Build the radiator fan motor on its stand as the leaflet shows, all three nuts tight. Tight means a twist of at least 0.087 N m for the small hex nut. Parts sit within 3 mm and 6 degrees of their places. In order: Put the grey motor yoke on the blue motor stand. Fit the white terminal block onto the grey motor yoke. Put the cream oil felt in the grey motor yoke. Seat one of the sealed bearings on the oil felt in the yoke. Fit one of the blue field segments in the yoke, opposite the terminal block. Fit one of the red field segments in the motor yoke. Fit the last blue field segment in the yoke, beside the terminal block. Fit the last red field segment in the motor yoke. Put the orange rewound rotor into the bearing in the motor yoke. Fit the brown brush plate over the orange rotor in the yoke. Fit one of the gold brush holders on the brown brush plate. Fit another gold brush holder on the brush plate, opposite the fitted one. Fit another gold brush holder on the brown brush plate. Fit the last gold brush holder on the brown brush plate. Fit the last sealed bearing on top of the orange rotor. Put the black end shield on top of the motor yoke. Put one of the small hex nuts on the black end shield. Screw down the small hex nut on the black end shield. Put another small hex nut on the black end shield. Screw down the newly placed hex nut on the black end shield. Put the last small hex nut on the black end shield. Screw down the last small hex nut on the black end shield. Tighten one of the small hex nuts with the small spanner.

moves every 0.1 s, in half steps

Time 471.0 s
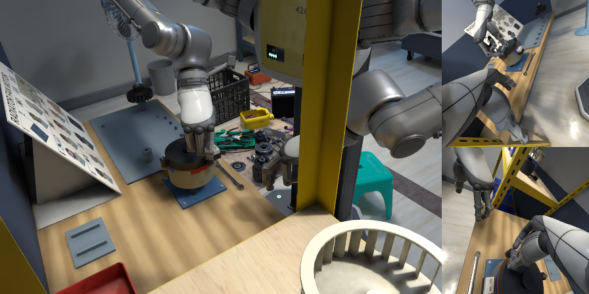C534 R489611408500600501502501400000t518540622i519560624m507548573r489545565e434525494 L535622391501600500598500478104t509510633i526388634m507388635r489457571e633531374

R501502504500528500500t500507498i500495498m500500498r500500498
R501500504500530500500
R501500504500532502500t500508498i501493497m500500497r500501497
R501500504500532502500t500508497m500501497
R501500504500532500500
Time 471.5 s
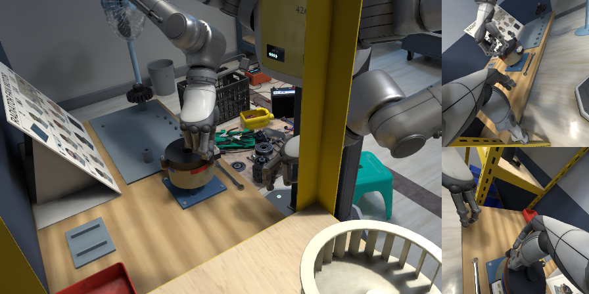C534 R488611408500600501473501404000t518541622i519560624m507548569r489546562e439522489 L536622391501600500598500478104t509510633i526388634m507388635r489457571e633531374

R501500504500532500500t500508497r500501498
R501500504500532500500t500508497m500500499
R501500504500534502500t500508497
R501500504500534502500t500508497
R501500504500534500500t500508497
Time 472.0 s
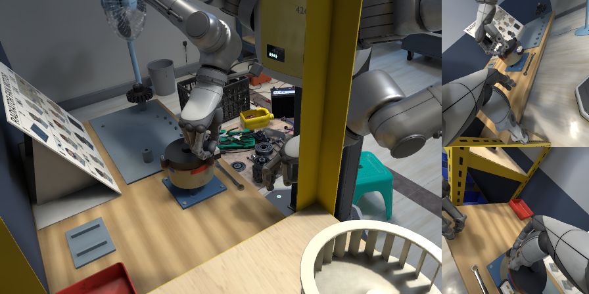C534 R488611408500600501444501417000t518541622i519560624m507548568r489547560e444521483 L536622391501600500598500478104t509510633i526388634m507388635r489457571e633531374

R501500504500536500500t500508497
R501500504500536500500t500508497
R501500504500536500500t500508497
R501500504500536502500t500508497
R501502504500536502500t500508497
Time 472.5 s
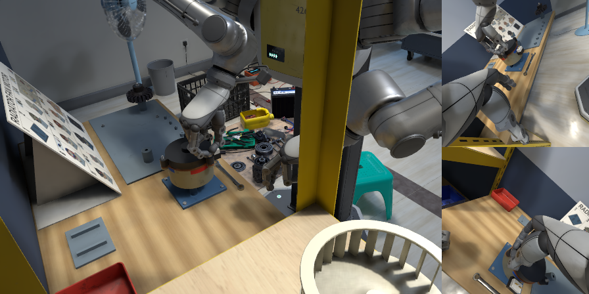C534 R488611409500600501420501441000t518541622i519560624m507548568r489547560e450521477 L535622391501600500598500478104t509510633i526388634m507388635r489457571e633531374

R501500504500534500500t500508497
R499500504500534500500t500508497
R499502504500536500500t500508497
R500502502500536500500t500508497
R500500502500534500500t500508497
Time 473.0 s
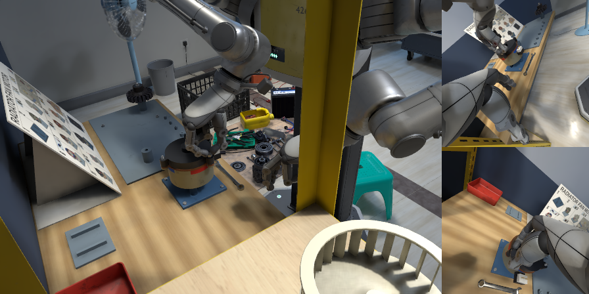C534 R488611409501600501404501470000t518541622i519560624m507548568r489547560e456522471 L536622391501600500598500478104t509510633i526388634m507388635r489457571e633531374

R500500502500534500500t500508497
R500502502500534500500t500508497
R500502502500532500500t500508497
R500500502500532500500t499508497
R500500502500532500500t499508497
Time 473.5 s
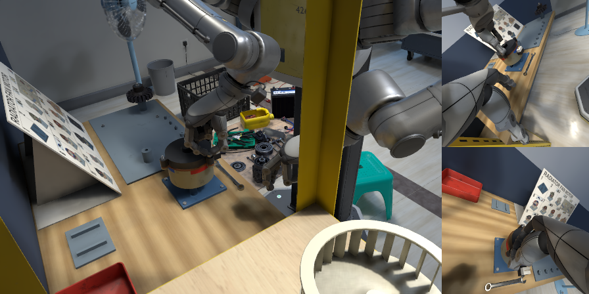C534 R488611409501600501400501501000t518541622i519560624m507548568r489547560e460525466 L535622391501600500598500478104t509510633i526388634m507388635r489457571e633531374

R500502502500532500500t499508497
R500502502500532500500t499508497
R500500502500530500500t499508497
R500500502500528500500t499508497
R500500502500528500500t499508497
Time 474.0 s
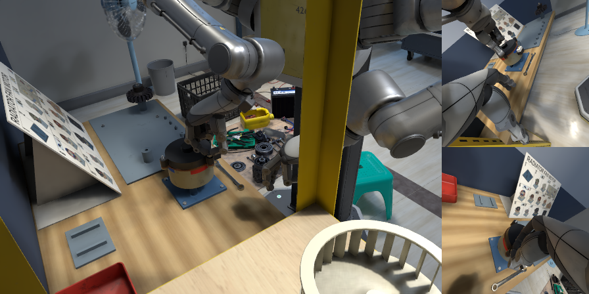C534 R488611409501600501405501530000t518541622i519560624m507548568r489547560e463528463 L535622391501600500598500478104t509510633i526388634m507388635r489457571e633531374

R500502502500526500500t499508497
R499502502500516500500t499508497
Rt499508497
Rt499508497
Rt499508497
R499498502t499508497
Rt499508497
Rt499508497
Rt499508496
Rt499508496
Rt499508496
Rt499508497
R501498504t499509497
Rt499509497
Rt500504498i501496498
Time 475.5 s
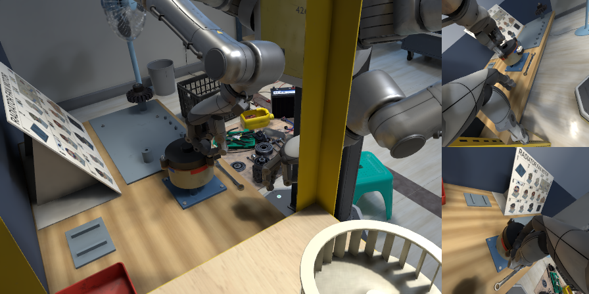C534 R488611409501600501408500539000t518540622i519560624m507548568r489547560e464530461 L535622391501600500598500478104t509510633i526388634m507388635r489457571e633531374

Rt500499500i500499500
Ri500501500
Rt500499500
Rt500498500i500502500
Rt500498500i500503500m500500501r500499501
Rt499494500i499506500m500499506r500498505
Rt499496500m500498508r500499506
Ri499504500m499498508r500499506
Rt500499500m499500506r500499506
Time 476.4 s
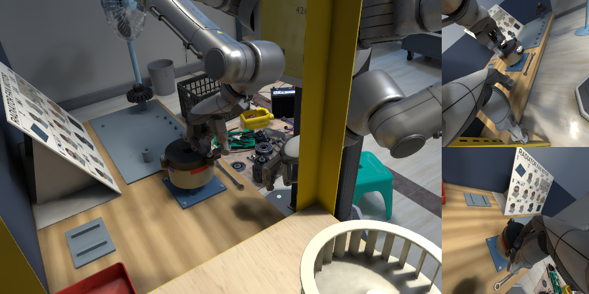C534 R488611409501600501408500539006t517535622i518567624m507546576r489545566e464530462 L535622391501600500598500478104t509510633i526388634m507388635r489457571e633531374

R499500502500494500500
R499500502500484500500r500499503e509480502
R501500504498476500500m500501502e512468505
R501498504498472500500r500500501
R499496502500472500500m500500501
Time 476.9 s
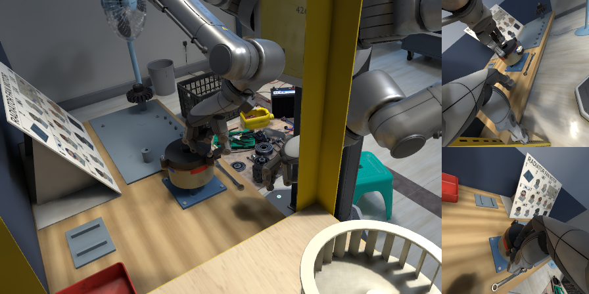C534 R488612409500600500403500523007t517534622i518568624m507547580r489543571e465525463 L536622391500600500598500478104t509510633i526388634m507388635r489457571e633531374

R499496502500470500500
R499498504500468500500
R501498504500468498500
R501498504500470498500
R499498504500468500500
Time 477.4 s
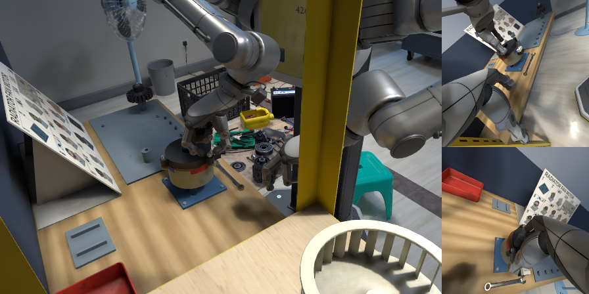C534 R488612409501600501400501494007t517534622i518568624m507547580r489544571e462522467 L535622391500600500598500478104t509510633i526388634m507388635r489457571e633531374

R499498502498468500500e479504514
R500498502498466500500
R499498502500466500500
R500498502500466500500
R501498504500466500500
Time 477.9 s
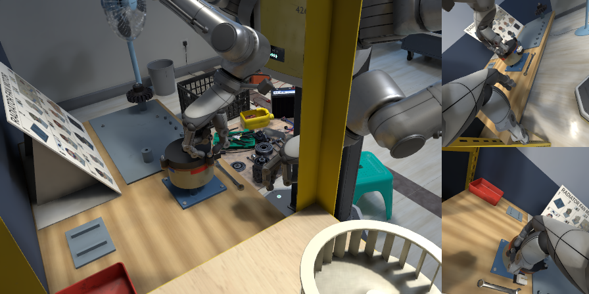C534 R488612409500600501407500462007t517534622i518568624m507547580r489544571e456521471 L535622391500600500598500478104t509510633i526388634m507388635r489457571e633531374

R501498504500466500500
R499498502498466499500
R499498502498464499500
R499498502500464500500
R500498502500466500500
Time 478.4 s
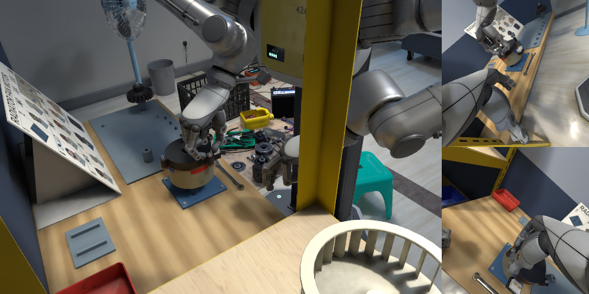C534 R488612409500600501425500434007t517534622i518568624m507547580r489544571e450520477 L535622391500600500598500478104t509510633i526388634m507388635r489457571e633531374

R500498502500466498500
R499498502500466498500
R499498504500466500500
R501498504498466500500
R500498502498466499500
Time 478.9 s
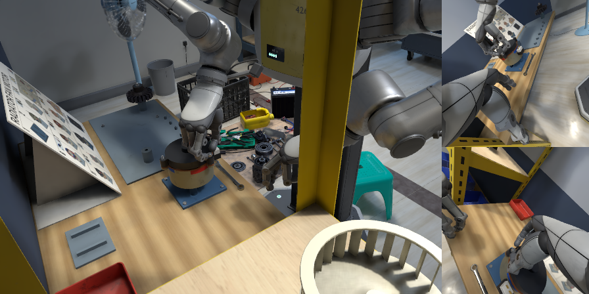C534 R488612408499600501451500413007t517534622i518568624m507547580r489544571e444520484 L535622391500600500598500478104t509510633i526388634m507388635r489457571e633531374

R500498502500468498500
R500500502500468498500
R500500502500468498500
R499500502500468500500
R499498502500470500500
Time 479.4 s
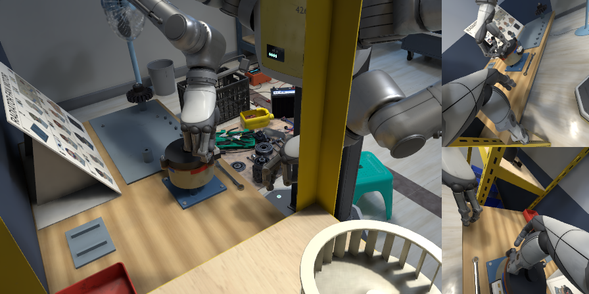C534 R488612408499600501480501402007t517534622i518568624m507547580r489544571e438523490 L535622391500600500598500478104t509510633i526388634m507388635r489457571e633531374

R500498502500470498500
R500498502500470498500
R499500504500472498500e487512514
R500498502500474498500
R500498502498480500500
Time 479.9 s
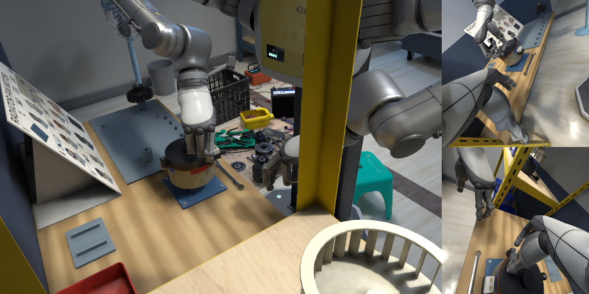C534 R489612408499600501508501400007t517534622i518568624m507547580r489544571e434525494 L535622391500600500598500478104t509510633i526388634m507388635r489457571e633531374

hold
R501498504500498498500
hold
hold
Rt501504500i501496500
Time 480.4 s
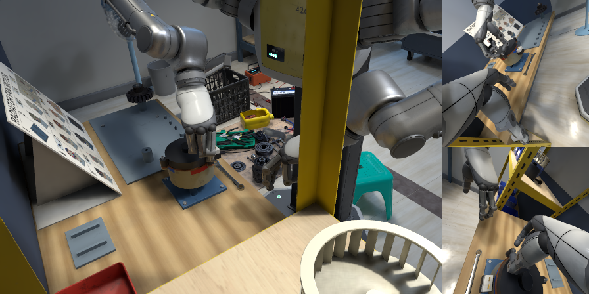C534 R489612408499600500512500401007t517534622i518568624m507547580r489544571e433526495 L535622391501600500598500478104t509510633i526388634m507388635r489457571e633531374

Rt501505500i501494500
Rt501505500
Rt501505500i500494500
Rt501505500i500494500
Rt500501500i500494500
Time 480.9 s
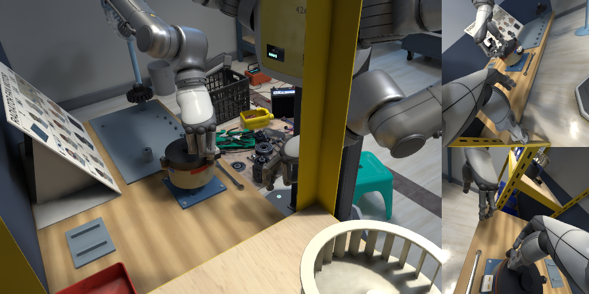C534 R489611408500600500512500401000t518540623i519561625m507547580r489544571e433526495 L535622391501600500598500478104t509510633i526388634m507388635r489457571e633531374

R500500502t500503499i500497498
Rt500505497i501495496m500500498r500500498
Rt501506498m500500497r500500497
Rm500500496r500500497
Ri501496498m500500497r500500497
Rm500500497r500500497
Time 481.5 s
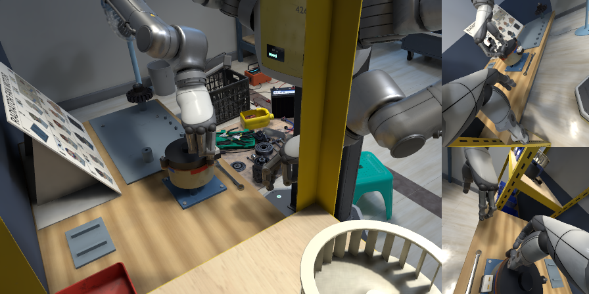C534 R489611408500600500512500401000t518540622i519560624m507547576r489544568e433526495 L535622391501600500598500478104t509510633i526388634m507388635r489457571e633531374

Rm500500497
Rt500505498m500501498r500501498
hold
R501500504500506500500
R501500504500518500500
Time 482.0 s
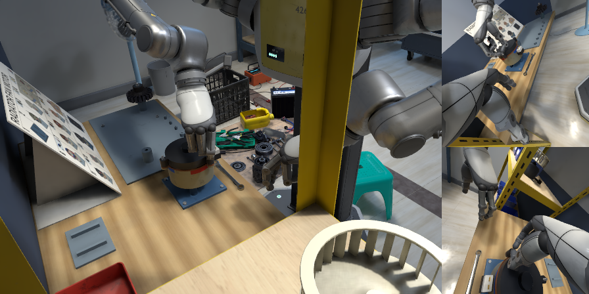C534 R489611408500600500510500401000t518541622i519560624m507548573r489545565e434526495 L535622391501600500598500478104t509510633i526388634m507388635r489457571e633531374

R501500504500524500500
R501500504500528502500t501506498i501495498m500500498r500501499
R501500504500530502500t501507498i501494497r500501498
R501500504500530500500t501508498i501493497m500500497r500501497
R501502504500530500500
